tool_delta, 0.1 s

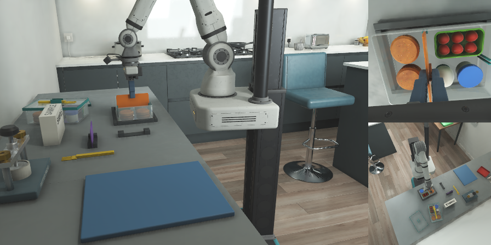R -217 290 1240, 0 100 1, -25 -1 97, 7. Base. Camera 383, -1 32 95, 100 2 0

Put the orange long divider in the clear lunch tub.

R500500503500500500498 B500500500
